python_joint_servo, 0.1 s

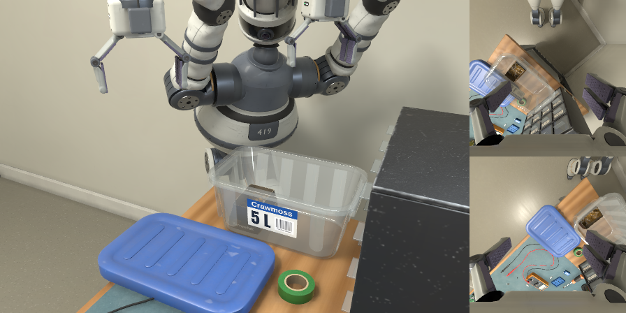R joints 169 -12 -71 62 41 -110 -51, 400 -363 310, -1 0 -100, -1 100 0, 120. L joints 170 7 83 68 -39 -109 66, 343 11 313, 0 0 -100, 0 100 0, 120. Torso joints 355. Camera 1098 -434 511, -85 29 -44, 32 95 0
right.servo_j([2.955, -0.208, -1.244, 1.089, 0.708, -1.919, -0.887])
right.gripper.move(0.120)
left.servo_j([2.960, 0.127, 1.441, 1.184, -0.685, -1.900, 1.149])
left.gripper.move(0.120)
torso.move(0.355)

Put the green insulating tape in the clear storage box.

right.servo_j([2.936, -0.180, -1.141, 1.069, 0.646, -1.893, -0.878])
left.servo_j([2.959, 0.127, 1.440, 1.186, -0.685, -1.899, 1.149])
